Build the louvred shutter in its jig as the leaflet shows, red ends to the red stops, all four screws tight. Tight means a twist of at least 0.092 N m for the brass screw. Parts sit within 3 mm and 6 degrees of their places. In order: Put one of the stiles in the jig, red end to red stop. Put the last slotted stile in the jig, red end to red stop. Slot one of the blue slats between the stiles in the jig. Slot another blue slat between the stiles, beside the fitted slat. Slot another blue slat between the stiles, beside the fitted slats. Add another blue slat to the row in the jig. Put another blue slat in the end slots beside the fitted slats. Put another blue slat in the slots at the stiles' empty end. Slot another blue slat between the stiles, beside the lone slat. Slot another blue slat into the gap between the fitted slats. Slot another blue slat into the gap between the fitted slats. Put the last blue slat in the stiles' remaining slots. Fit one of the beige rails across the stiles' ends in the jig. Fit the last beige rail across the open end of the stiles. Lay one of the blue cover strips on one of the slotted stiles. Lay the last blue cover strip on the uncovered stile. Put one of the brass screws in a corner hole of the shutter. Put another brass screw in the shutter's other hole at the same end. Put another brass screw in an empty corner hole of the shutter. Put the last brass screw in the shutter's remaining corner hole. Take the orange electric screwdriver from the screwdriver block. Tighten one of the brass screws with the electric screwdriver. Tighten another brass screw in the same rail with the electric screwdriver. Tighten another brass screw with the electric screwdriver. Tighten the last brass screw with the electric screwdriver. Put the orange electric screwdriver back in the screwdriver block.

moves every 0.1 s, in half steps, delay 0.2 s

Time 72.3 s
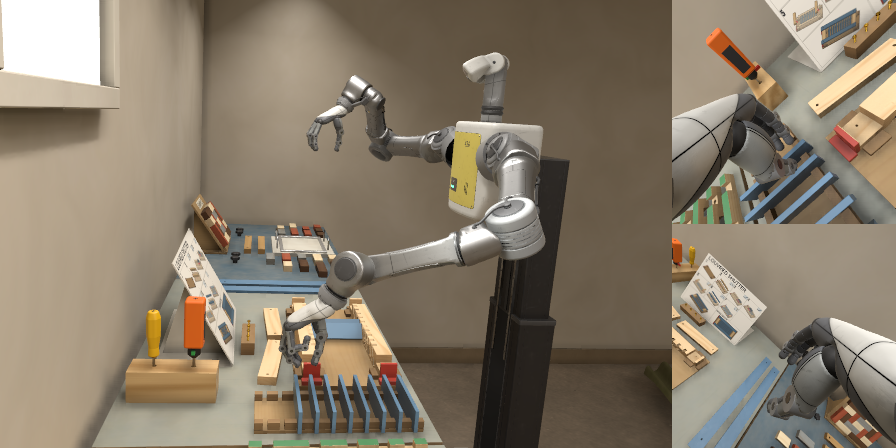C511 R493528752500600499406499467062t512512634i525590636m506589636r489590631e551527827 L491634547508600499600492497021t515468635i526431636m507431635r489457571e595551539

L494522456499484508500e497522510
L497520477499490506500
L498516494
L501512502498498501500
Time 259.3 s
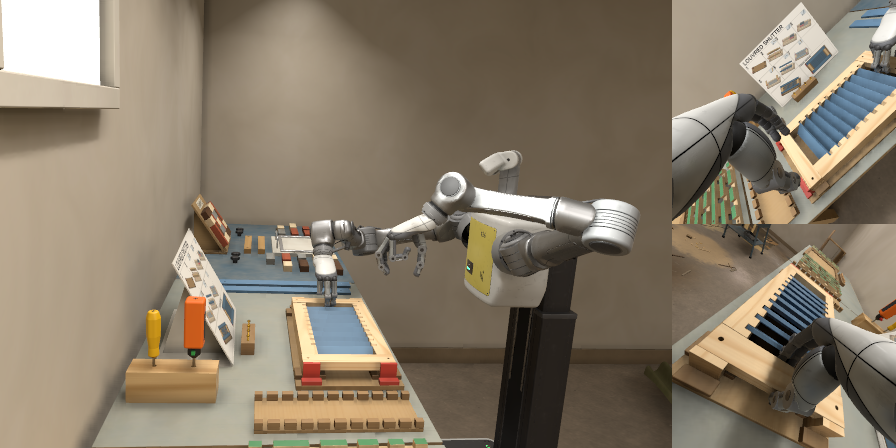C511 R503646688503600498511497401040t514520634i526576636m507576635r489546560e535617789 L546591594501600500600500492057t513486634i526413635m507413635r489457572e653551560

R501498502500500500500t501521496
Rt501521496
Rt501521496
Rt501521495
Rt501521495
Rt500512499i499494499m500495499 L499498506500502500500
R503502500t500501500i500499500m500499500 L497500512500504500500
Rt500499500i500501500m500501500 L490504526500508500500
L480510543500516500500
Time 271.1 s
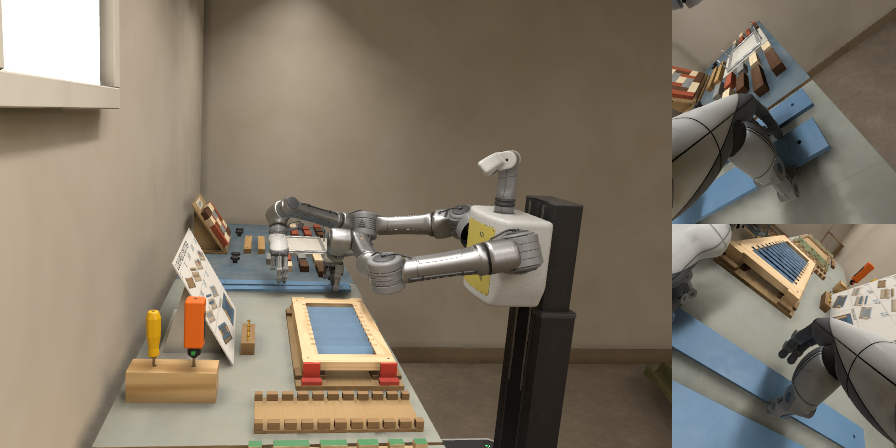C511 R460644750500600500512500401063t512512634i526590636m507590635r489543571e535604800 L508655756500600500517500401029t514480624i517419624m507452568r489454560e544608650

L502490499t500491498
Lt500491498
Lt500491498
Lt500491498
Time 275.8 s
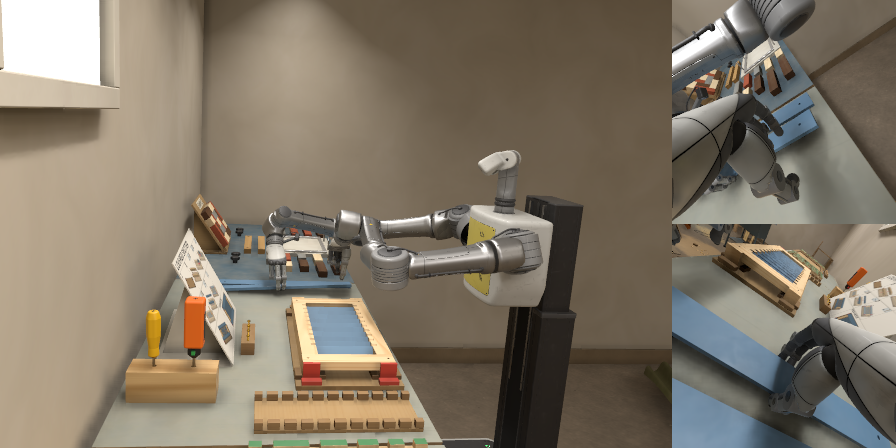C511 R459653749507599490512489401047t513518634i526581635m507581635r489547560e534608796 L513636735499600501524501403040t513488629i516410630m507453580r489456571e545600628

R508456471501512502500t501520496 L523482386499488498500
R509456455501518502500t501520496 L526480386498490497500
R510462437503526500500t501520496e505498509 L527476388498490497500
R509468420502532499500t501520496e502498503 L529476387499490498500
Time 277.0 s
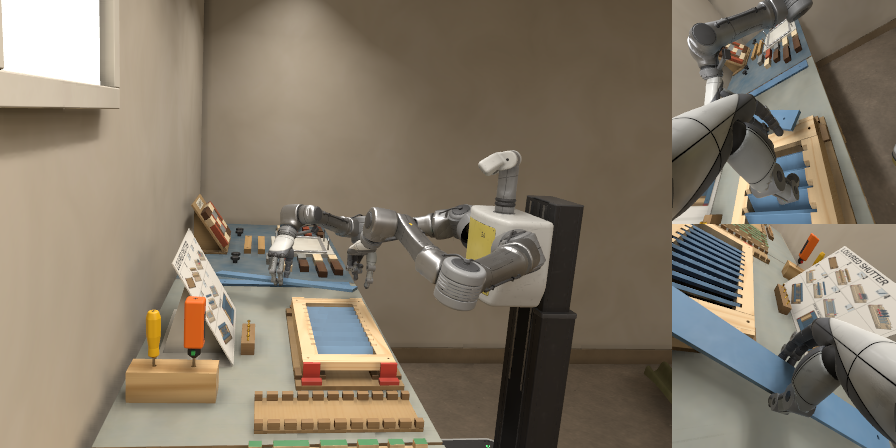C511 R464637712502600493461494408047t513518634i526581635m507581635r489547560e535608797 L528622668499600500542501409041t513488629i516410630m507453580r489456571e581590570

R531490393503538500500t500520496e482512421 L529476390
R528488392503538500500t500520496e483508409 L527470391500496497500
R528490395504540502500t500520496 L528476392500494497500
R528490392503540500500t500520496 L528476392499492498500
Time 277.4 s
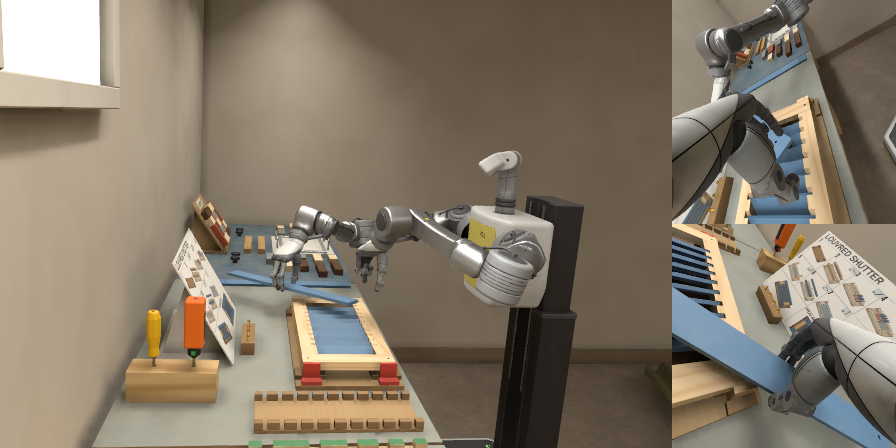C511 R470635688500600494435496425047t513518634i526581635m507581635r489547560e531609781 L534616642499600500544501410041t513488629i516410630m507453580r489456571e607579557

R527490391503540500500t500520496 L533476392499490498500
R527490394503540500500t500520496 L534472390499488498500
R527490398503540500500t500520496 L535470395499484498500
R528488402503538500500t500520496 L534468403499484498500
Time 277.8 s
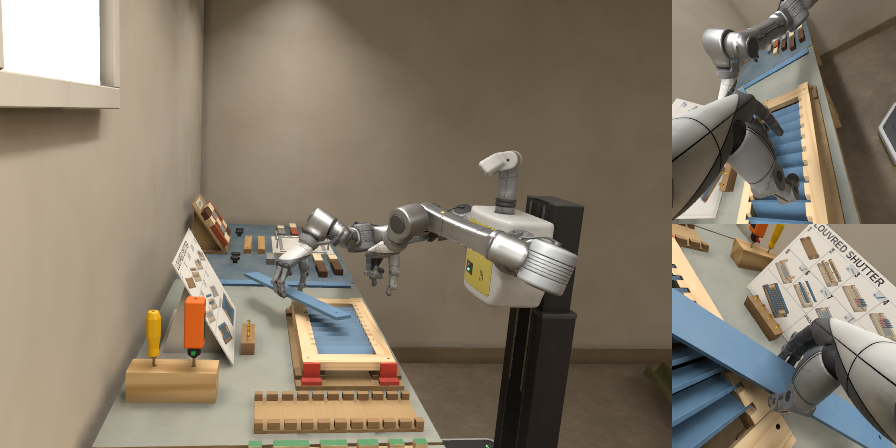C511 R475634666499600497416497446047t513518634i526581635m507581635r489547560e529608758 L540612620500600501549501413040t513488629i516410630m507453580r489456571e628569554

R528492408503538500500t500520496 L530472421499486498500
R527496414503536500500t500520496e526472384 L525476438499490498500
R525502425503532500500t500520496 L517484457497492500500
R521504436503526500500t500520496 L510490474
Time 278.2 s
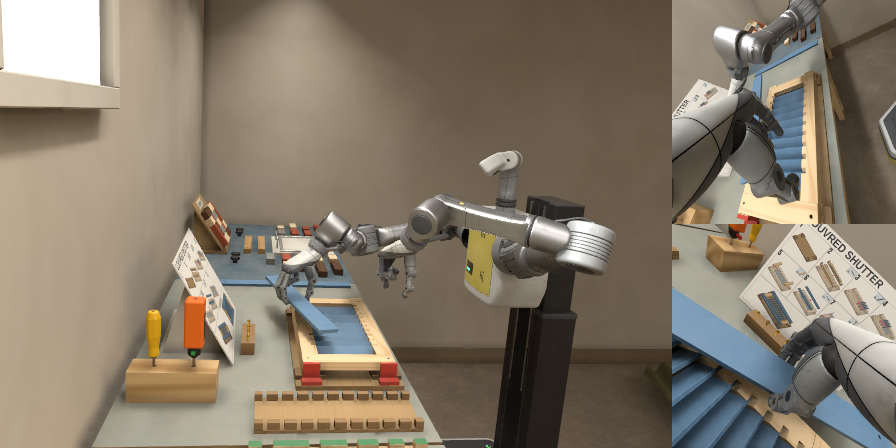C511 R480632646500600498405499470047t513518634i526581635m507581635r489547560e533604734 L546606601500600501558501419041t513488629i516410630m507453580r489456571e643559556

R517510454501518502500t500520496 L505496491499498498500
R511514471501510502500t500520496
R504516489t500520496
R503514498500502500500t500520496
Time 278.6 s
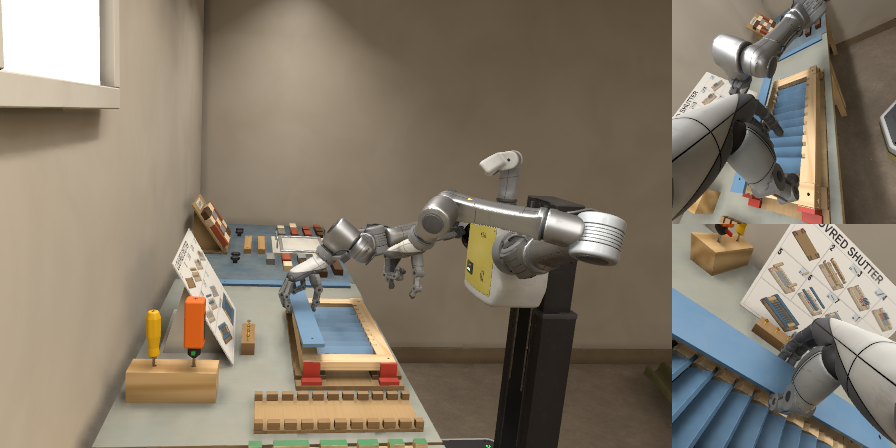C511 R484633634500600500401500485047t513518634i526581635m507581635r489547560e537602722 L548605596500600500560500420041t513488629i516410630m507453580r489456571e645557557

R504510502t500520496
R504506502498500501500t500520496
Rt500520496
Rt500520496
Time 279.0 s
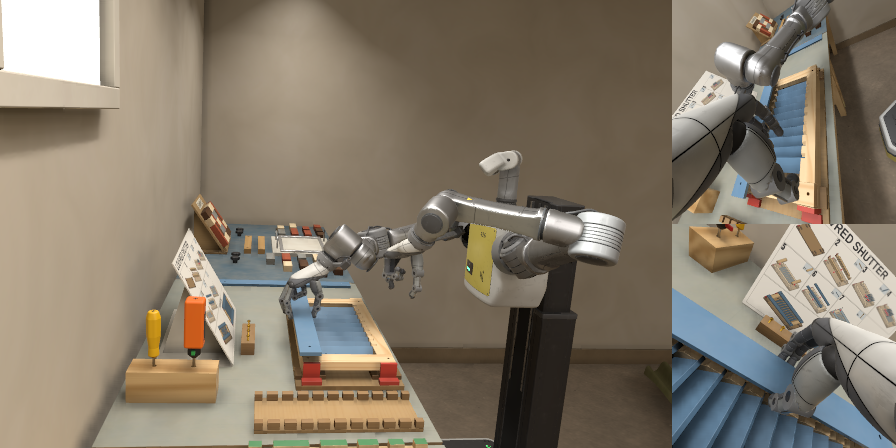C511 R484637632500600500401500488047t513518634i526581635m507581635r489547560e539603719 L548605596501600500560500420041t513488629i516410630m507453580r489456571e645557557

Rt500520496
Rt499520496
Rt499520496
Rt499520496
Rt499520496i500491499 L501498504
R502498506t499520496m499490497 L502498506
Rt499520496
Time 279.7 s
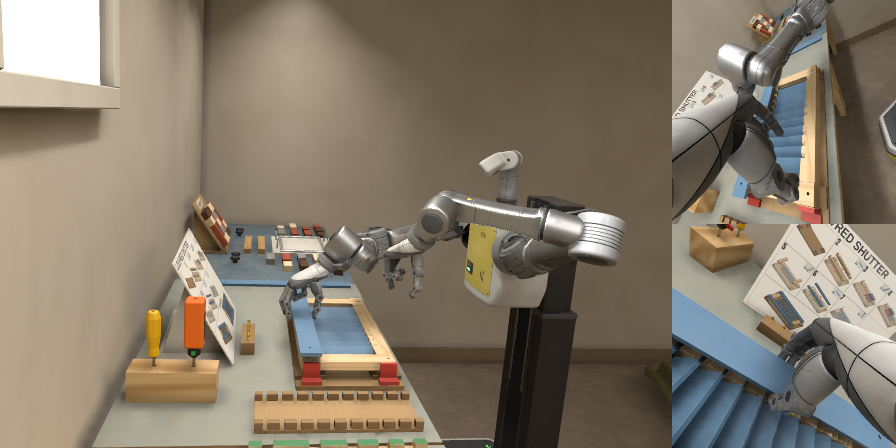C511 R484637632499600500401499487047t513518634i526581635m507581635r489547560e539604720 L548605596501600500560500420041t513488629i516410630m507453580r489456571e645557557

Rt499520496
R502496503t499520496
Rt499520496
R502498503t499520496
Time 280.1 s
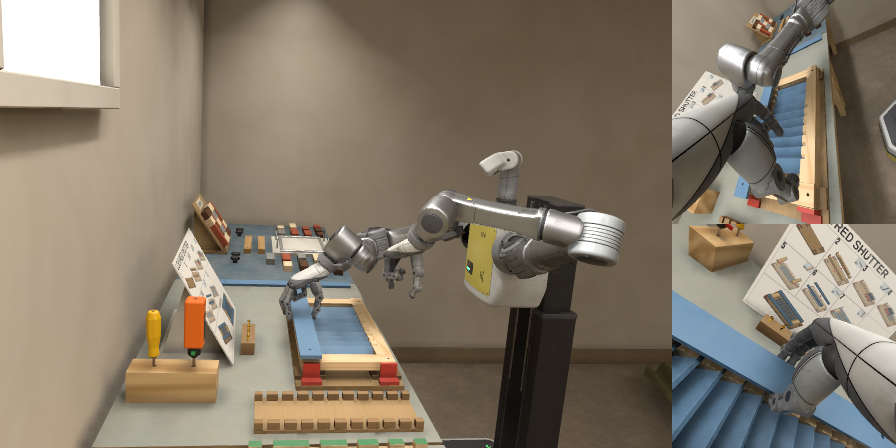C511 R484638633499600500401499487047t513518634i526581636m507581635r489547560e538604720 L548605596501600500560500420041t513488629i516410630m507453580r489456571e645557557

R502502506t499520496
R501506512497502500500t499520496
R502512516496502498500t499520496
R502514516496502498500t499520496
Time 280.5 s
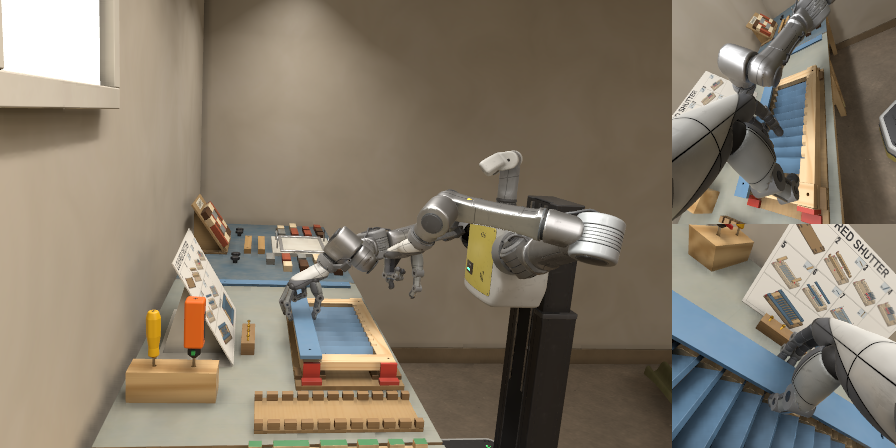C511 R484639633499600499401499488047t513518634i526581636m507581635r489547560e538605721 L548605596501600500560500420041t513488629i516410630m507453580r489456571e645557557

R503514510t499520496
R502510506t499520496
R504506505498500501500t499520496m500490497
Rt499520496
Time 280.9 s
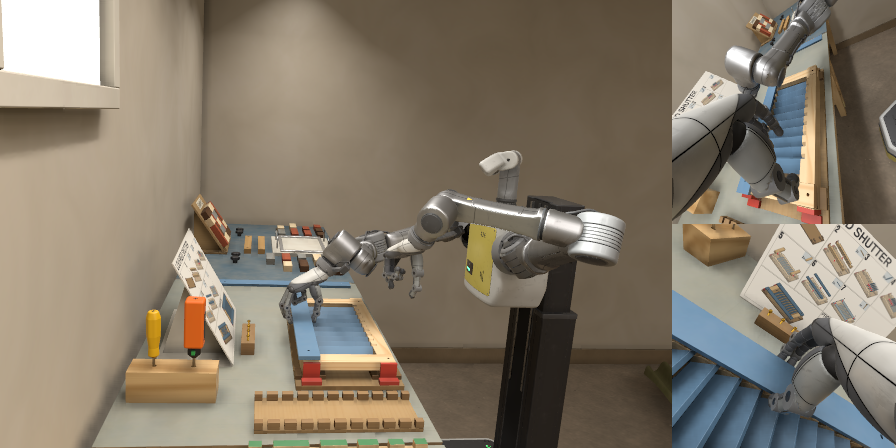C511 R484642635500600498401500489047t513518634i526581636m507581635r489547560e538608724 L548605596501600500560500420041t513488629i516410630m507453580r489456571e645557557

Rt499520496
Rt499520496
Rt499520496
R503498500t499520496
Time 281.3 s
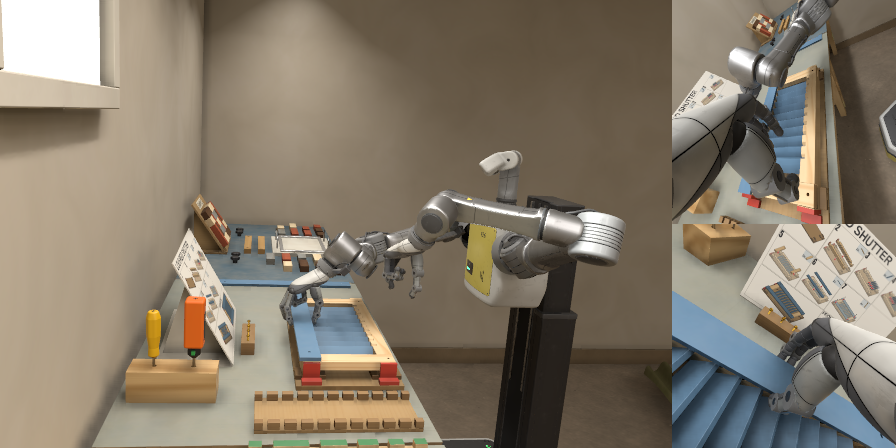C511 R484642635500600497401499489047t513518634i526581636m507581635r489547560e538609724 L548605596501600500560500420041t513488629i516410630m507453580r489456571e645557557

Rt499520496
Rt499520496
R500496500500502500500t499520496
Rt499520496
Rt499520496
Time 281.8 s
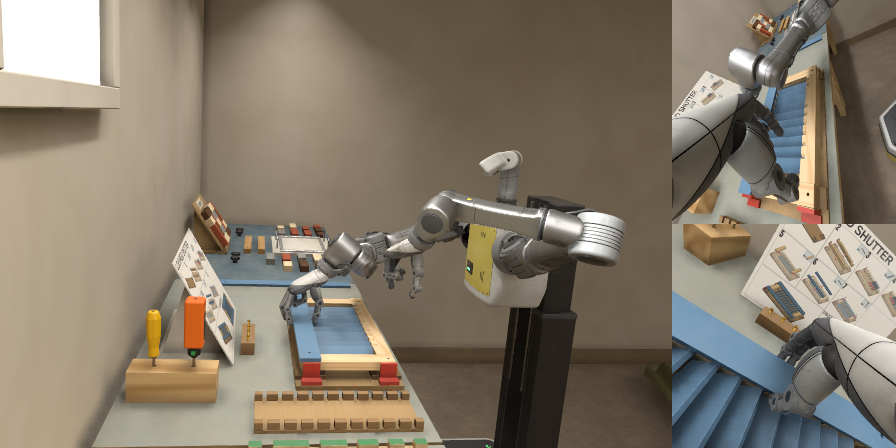C511 R485643635500600497401499489047t513518634i526581636m507581635r489547560e538609724 L548605596501600500560500420041t513488629i516410630m507453580r489456571e645557557

Rt499520496
Rt499520496
R502498503t499520496
R503498500t499520496
R502500499t499520496
R502500499500498500500t499520496
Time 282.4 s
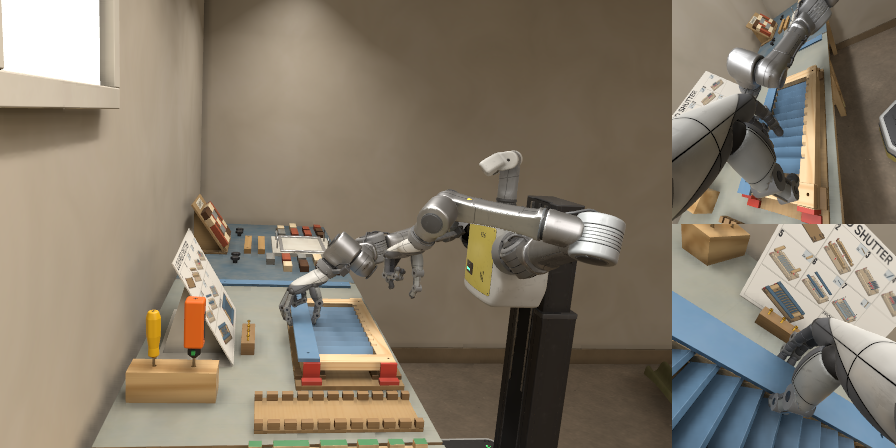C511 R484643635500600497401500490047t513518634i526581636m507581635r489547560e538609723 L548605596501600500560500420041t513488629i516410630m507453580r489456571e645557557

R502500499t499520496
Rt499520496
Rt499520496
Rt499520496
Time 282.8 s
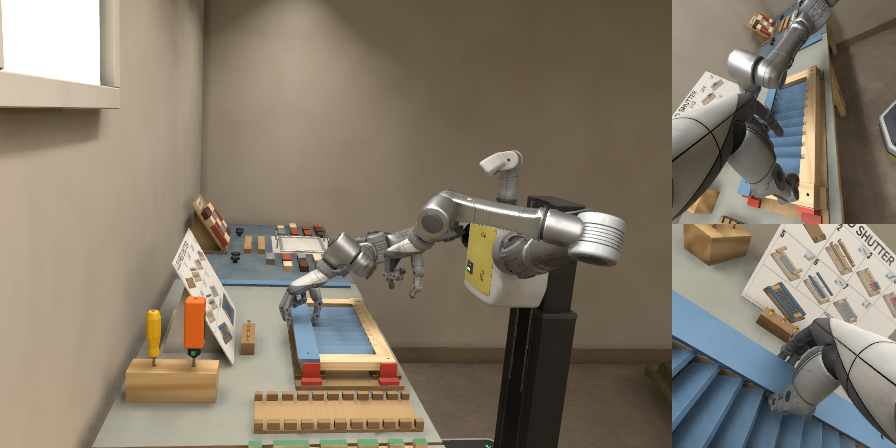C511 R484643634500600497401500489047t513518634i526581636m507581635r489547560e538608723 L548605596501600500560500420041t513488629i516410630m507453580r489456571e645557557

Rt500520496
R501498502t500520497
Rt500520497
Rt500520497
R502498503t500521496
Rt500514498i499494499m500494499 Lt501498498i500501499
R502502503t500503500i500499500m500498500 Lt500495500i500505500r500500499
Rt500499500i500501500m500501500 Lt500499499i500502499r500501500
Lt500497500i500504500r500500499
Rt500499500i500501500 Lt500502500i500498500r500500501
Rt500499500m500501500 Lt500502500i500498500
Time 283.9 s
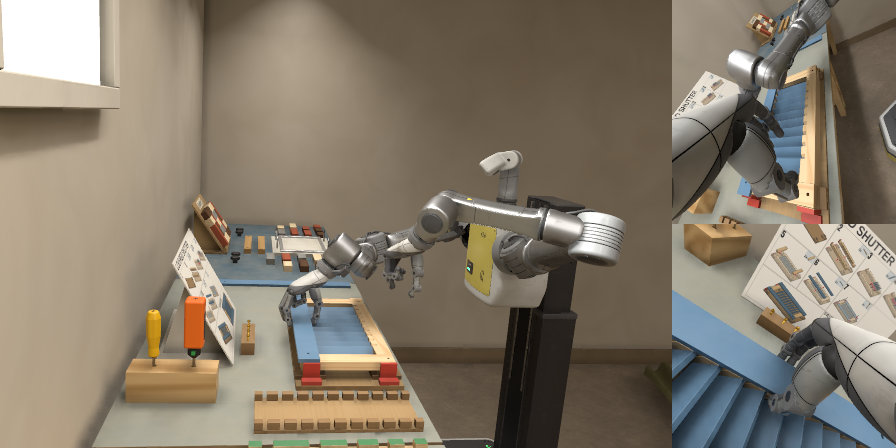C511 R484643634500600497401500489049t513516634i526582636m507582635r489547560e538608723 L548605596501600500560500420036t513485628i516414630m507453580r489457571e645557557

Rt499497500i500503500m500504500 Lt500501499i500498499
R501498504t499494500i500508500m500508500r500498504
Rt499495500r500497507 Li500500499
Rt500498500i499505500r500497507
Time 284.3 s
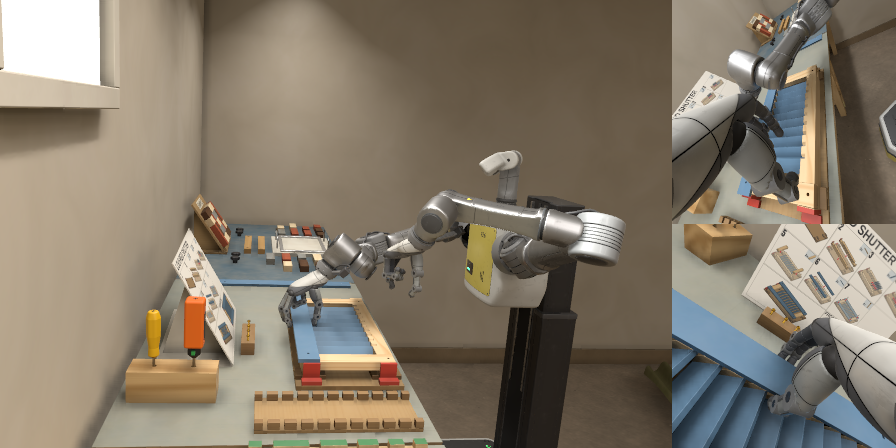C511 R484643634500600497401500489055t513514634i526584636m507585635r489547560e538609723 L548605596501600500560500420037t513486627i516412629m507453580r489457572e645557557

Rr500499506
Rt500501500
Rm499500500r500500503
hold
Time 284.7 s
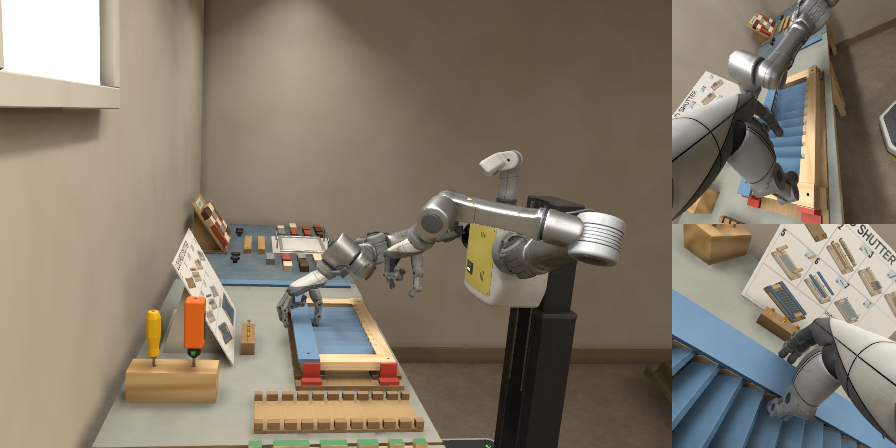C511 R484643634500600497401500489064t512510634i526591636m507590635r489544568e538609723 L548605596501600500560500420037t513486627i516412628m507453580r489457572e645557557

R503494500 L500498507
R503486500 L499500516
R502476503 L496504528500504500500
R501468512500496500500 L493508546500506500500
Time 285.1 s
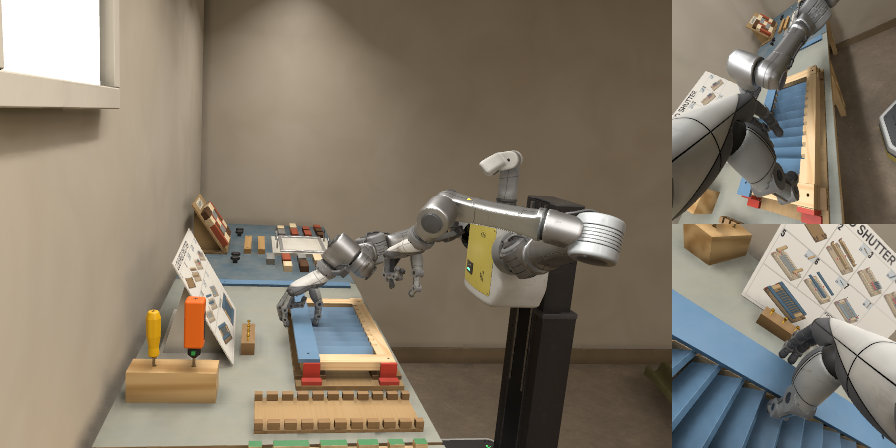C511 R484642634500600497401500489064t512511634i525591636m506591635r489544571e538608723 L547605597501600500560500420037t513486627i516412628m507453580r489457572e645558556

R498464524500492500500 L489514564498510501500
R491464545500486500500 L479518581500512503500
R487468565500480500500 L470522596501516502500
R486480587500472500500 L469524604500516500500
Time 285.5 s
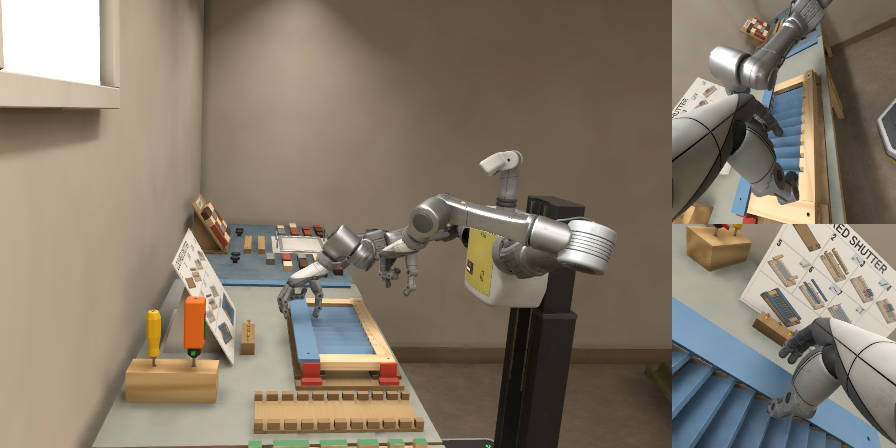C511 R483636638500600497401499483064t512511634i525591636m506591635r489544571e535606728 L544608609500600499555499417037t513486627i516412628m507453580r489457572e636564554

R485492602500468500500e472514615 L472526608500516500500
R486498612499464498500 L476524610501516502500
R485500618500462497500 L477526608501516502500
R486502619502462499500 L478526606501516502500e396548529
